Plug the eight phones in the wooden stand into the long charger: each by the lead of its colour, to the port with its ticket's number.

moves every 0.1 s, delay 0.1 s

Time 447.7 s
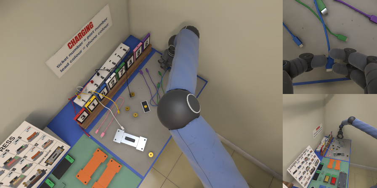C569 R542754388499600499433500574006t500483658i515508661m485516660e528625285

R492496500499505501500e513497507
R492496500499505501500e514497508
R491495501500505501500e513496507
R491495500500506501500e513496507
R491494500500507501500e514495506
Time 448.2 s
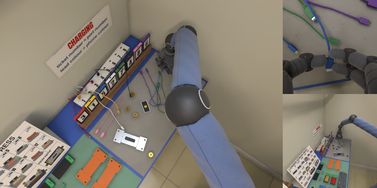C569 R537753389498600498440500580006t500483658i515508661m485515660e533620286

R490494499500507501500e515495507
R490494499500507501500e515494506
R490493499500507500500e516494507
R490492498500508501500e516493506
R490491497500509501500e516493506
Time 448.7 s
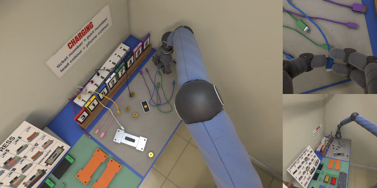C569 R531751389496600498452500588006t500483658i515508661m485515660e540612286

R490489496500509501500e516492505
R490489496500509501500e517492505
R491488495500509501500e517492505
R491488495500510501500e516493505
R492487494500511501500e517492504
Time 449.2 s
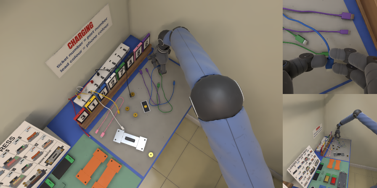C569 R525746388494600498468500595006t500483658i515508661m485515660e548603285

R492486492500511502500e519490503
R492484492500511502500e519490503
R494484491500511501500e519490502
R495484490500511501500e520490502
R495483488500511502500e521490501
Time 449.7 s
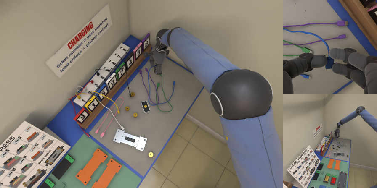C569 R520739384491600499488500599006t500483658i515508661m485515660e559593283

R497482488500510501500e521490501
R498482488500510501500e521491501
R499481488500510501500e522491501
R501483487500510501500e522492501
R501482486500510501500e523492501
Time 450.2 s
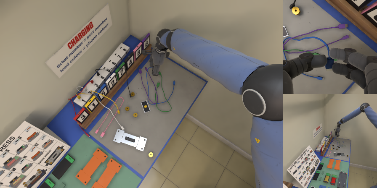C569 R519730378488599501508500600006t500483658i515508661m485515660e572584281

R502482486500510501500e523493501
R504482485500509501500e524494501
R504482486500509501500e524495500
R505482486500508501500e524496501
R506483485500508501500e524497501
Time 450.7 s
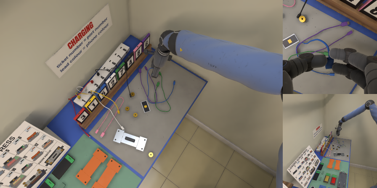C569 R520722371486599504526500597006t500483658i515508661m485515660e587577278

R507483486500508501500e524497501
R507484486500507501500e522499501
R507484487500507501500e522500501
R508485487500507500500e522501502
R508486486500506500500e521502502
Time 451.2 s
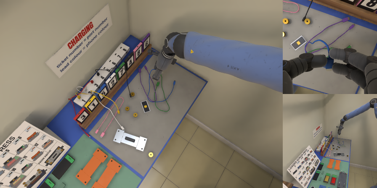C569 R523713364484598507539500592006t500483658i515508661m485515660e602573276

R508486487500505501500e520502502
R509487488500505501500e519502502
R509487489500506500500e518503502
R509489489500505500500e517504503
R508489490500504500500e516504502
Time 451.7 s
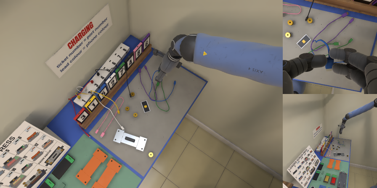C569 R527707358484598509548500587006t500483658i515508661m485515660e615572274

R508489490500504500500e515504502
R507491490500504500500e514505502
R507491491501504500500e512504503
R507492492500503500500e511504503
R507493493500503501500e510505503
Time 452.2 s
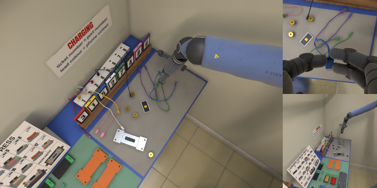C569 R531703353484598511555500584006t500483658i515508661m485515660e625572273

R506494493e508505503
R505493493500502500500e506505503
R504494494500502500500e505505504
R504495496500502500500e503505504
R504496497e501504504
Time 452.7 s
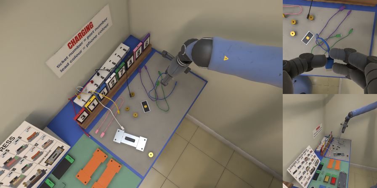C569 R534700350483598512558500581006t500483658i515508661m485515660e631573272

R502497497e500504504
R501498497
hold
R501498499500501500500
R500498499
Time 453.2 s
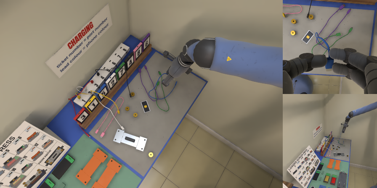C569 R535700350483598512559500581006t500483658i515508661m485515660e632573272

hold
hold
hold
hold
hold
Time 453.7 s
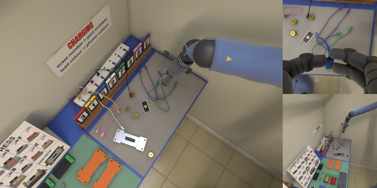C569 R534700350483598512559500580006t500483658i515508661m485515660e632573272

R500499498
hold
hold
hold
R498500494499504500500t500505498i500494497m500496499
R495502487498509500500e503514513
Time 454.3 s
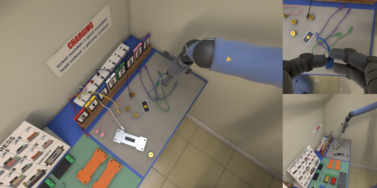C569 R534700349483598512560500580006t500483658i515508661m485515660e631573272

R490505477497516500500e511528523
R485507468495523501500e512536529
R481509459494530500500e501531527
R478510454493533499500
R476510453493533499500
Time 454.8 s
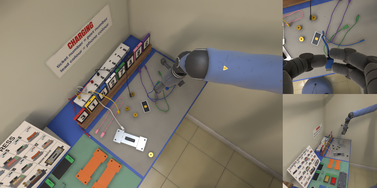C569 R527704334487599510587507550005t500483659i515507661m485515660e635586283

R476510456493531498500
R476509459494529498500
R476508461495527498500
R476508461495527497500
R477507462495526497500
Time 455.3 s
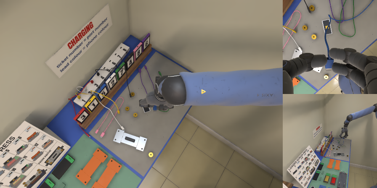C569 R514709312494600505600506495005t500483659i515508661m485515660e622592290

R477507463496524497500e467508509
R478505464497522498500e467507507
R479503465498518498500
R480500467498513499500
R482499469498508500500e476504503
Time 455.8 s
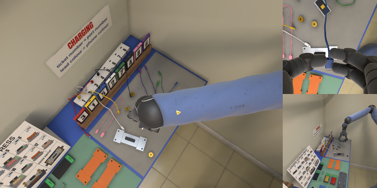C569 R501713292500600501590501457005t500483659i515507661m485515660e607596294

R483497470499505500500e476489493
R484496470500504500500e477489492
R484496470500504500500e479499498
R483497471499504501500e480505502
R483498472499504501500
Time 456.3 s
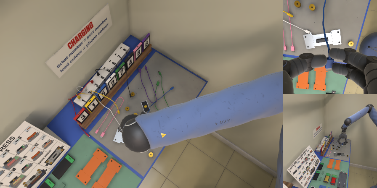C569 R492712277501600501585500448005t500483659i515508661m485515660e594593292

R483497471499503501500
R483496472499503500500
R485496475500504500500
R488497478500503501500
R492497484499502501500
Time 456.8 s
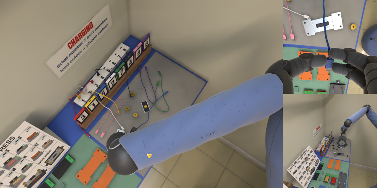C569 R482711263501600501581500442005t500483659i515508661m485515660e583593290

R496497490
R498498495
hold
hold
hold
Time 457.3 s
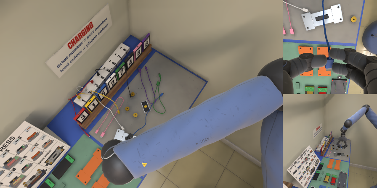C569 R480711259500600500581500441005t500483659i515508661m485515660e581593290

hold
hold
R502498499
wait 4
R500498496
R499498492
R497498487
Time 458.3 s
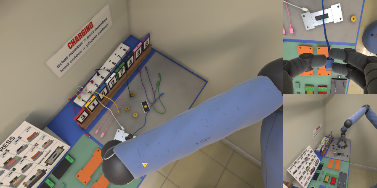C569 R480711258500600500581500441005t500483659i515508661m485515660e581593290

R494499482
R492499477500499500500
R492499475
R492498474
R491498473500499500500
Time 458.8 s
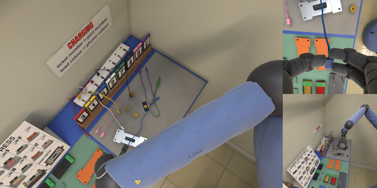C569 R475711246500600500581500442005t500483659i515508661m485515660e572591287

R491498473
R491498473
R491498474499499501500
R491498474
R492498476
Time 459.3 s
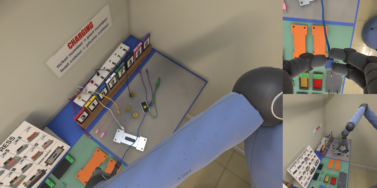C569 R469711232500600500582500443005t500483659i515508661m485515660e562588280

R493498480
R496498486
R498498491500499500500
R500498495
hold
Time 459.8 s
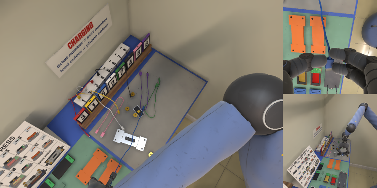C569 R466711226500600500583500444005t500483659i515508661m485515660e557586277

hold
hold
hold
hold
hold
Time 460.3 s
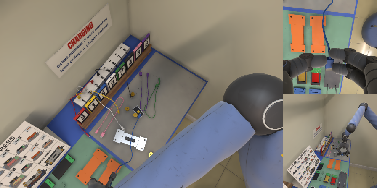C569 R466711226500600500583500444005t500483659i515508661m485515660e557586277

hold
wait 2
R501497500
R503494503
R506489507500499501500
R509481513501497501500
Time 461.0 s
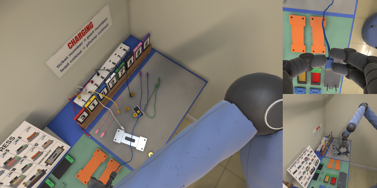C569 R467709227500600500583500444005t500483659i515508661m485515660e560586278

R512473520501496501500
R515465526501495501500
R518460531502494502500
R518458533503493502500
R519459535503492502500
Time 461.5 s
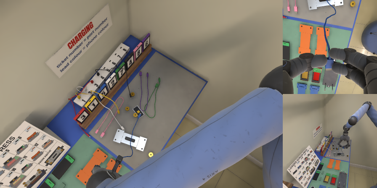C569 R475691242496600502588504453005t500483659i515508661m485515660e579582281

R519462539504490502500
R519464544505487502500
R519465548505485503500e541489494
R520466549506484503500e541491494
R520466550507483503500e539492493
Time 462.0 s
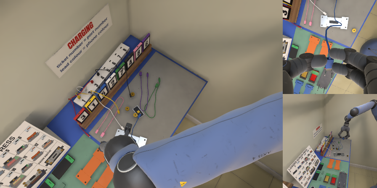C569 R485672267489599507596512477005t500483659i515507661m485515660e603577280

R520467548507483503500
R519467545507483502500
R518467541507483502500
R516467535507483501500
R517467532508483501500
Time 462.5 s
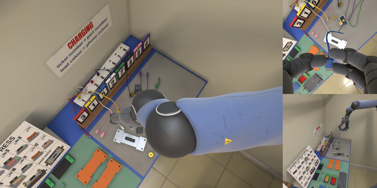C569 R494655290482598512598517510005t500483659i515507661m485515660e621573274

R517468530508483500500
R517468529507483500500
R516469528506483500500
R515472527506484500500
R513477528506485499500
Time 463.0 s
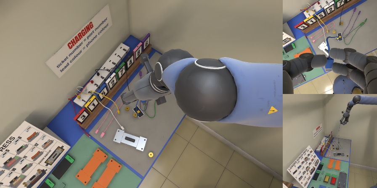C569 R502639306476596516589515542005t500483659i515507661m485515660e631567266

R512482529505487499500
R510489529504489498500
R509493530503489498500
R507496530503490498500e492508512
R507497530503490498500e491512516
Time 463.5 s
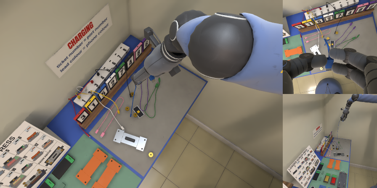C569 R507634323476596517578509562005t500483659i515507661m485515660e631566265

R507498530503490497500e489506510
R507497530503491497500
R507497528503491498500
R507497528503491498500
R507498526502492498500
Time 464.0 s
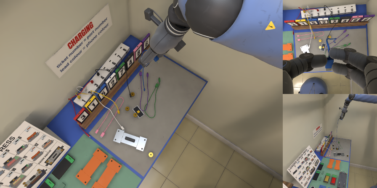C569 R511634340477596516566503575005t500483659i515507661m485515660e626566267

R506498521502493498500
R504498514502495499500
R504497508502497499500
hold
R501498499
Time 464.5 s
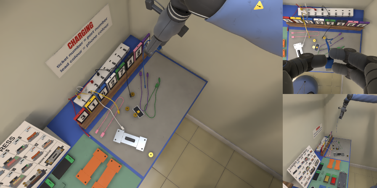C569 R513633347478596516559500581005t500483659i515507661m485515660e622565266

hold
hold
hold
R501498499
hold
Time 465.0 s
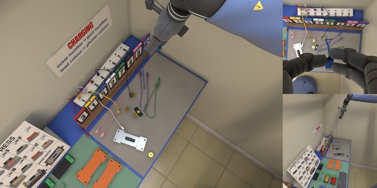C569 R512633347478596517559500581005t500483659i515507661m485515660e622565266

hold
hold
hold
hold
hold
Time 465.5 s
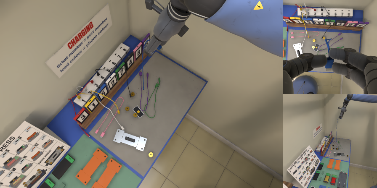C569 R512633347478596517559500581005t500483659i515507661m485515660e622565266

hold
hold
hold
hold
R500499500
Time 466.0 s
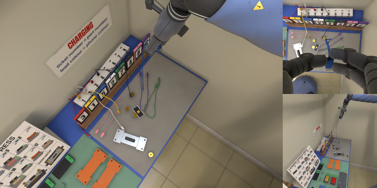C569 R512633347478596517559500581005t500483659i515507661m485515660e622565266

R498500501
R495502502
R493504504
R491505506
R490507506
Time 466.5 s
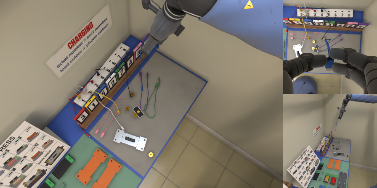C569 R509635350478596516559500581005t500483659i515507661m485515660e618566268

R490510506500500501500
R491513506
R493516506501500501500
R492520505
R490522506501500502500
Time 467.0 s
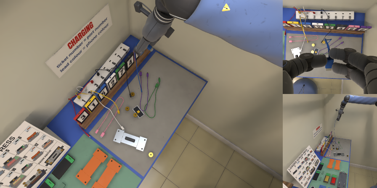C569 R504644354477596517559500581005t500483659i515507661m485515660e615571273

R486525507502500503500
R481528510502500503500e491524524
R477530512502500503500e487526525
R472533513503500504500
R470534513504500505500
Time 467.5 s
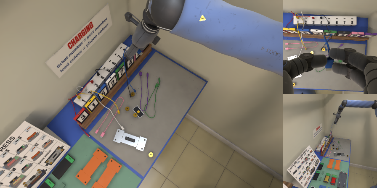C569 R492661360473594520559500581005t500483659i515507661m485515660e611581283

R469535514504500505500
R468537516504500506500
R466539517505500506500
R466539517505500506500
R470535515505500506500e483535522
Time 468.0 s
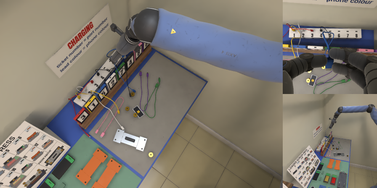C569 R473682369465590526559500581005t500483659i515507661m485515660e602595294

R475529513504500506500
R483519509
R490510505502500503500
R496503501502500502500
R500500499
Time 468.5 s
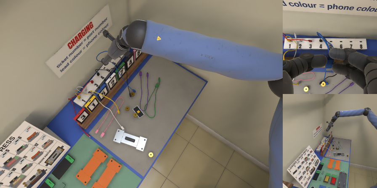C569 R464692374460587529559500581005t500483659i515507661m485515660e598604299

hold
hold
hold
hold
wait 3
R497501501501500500500
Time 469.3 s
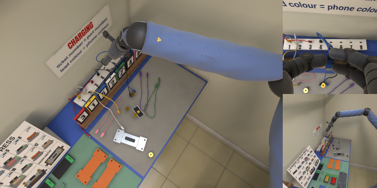C569 R464692374460587530559500581005t500483659i515507661m485515660e598604299

R491505503502500500500
R483512506503500501500
R476518508504500501500
R476526511504500501500
R477531511504500502500
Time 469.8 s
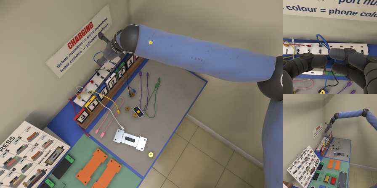C569 R455699378460585533559497581005t500483659i515507661m485515660e588610301

R480534512504500502500e478533511
R481535511504501502500e479535511
R481535512504501503500e479535510
R482536512504500503500e479536509
R487535513504500503500e484536509
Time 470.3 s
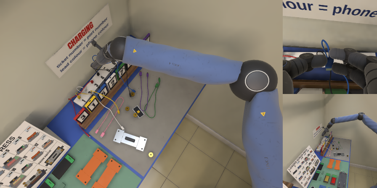C569 R444719385458582538560494580005t500483659i515507661m485515660e578625306

R491534514504500503500
R495531515503500504500
R497531514503500504500
R498529512
R499527509502500502500
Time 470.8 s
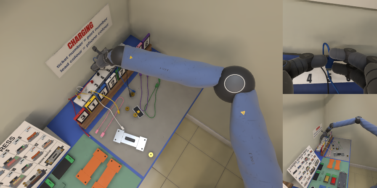C569 R439737393454578542560492580005t500483659i515507661m485515660e573638309

R499524507502500503500
R499519504502499503500
R500513501
R501507500501500501500
hold
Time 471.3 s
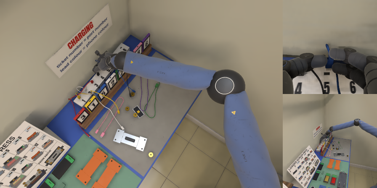C569 R438749397451576543560493580005t500483659i515507661m485515660e572645310

R501499499
hold
hold
hold
hold
hold
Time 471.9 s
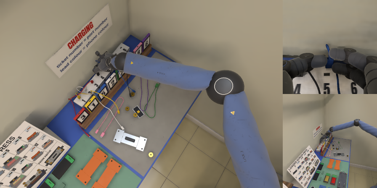C569 R438750397451576544560493580005t500483659i515507661m485515660e572645310

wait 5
R503499497501500499500
R504500495501501499500
R504500495501501499500
R503500496501500498500
hold
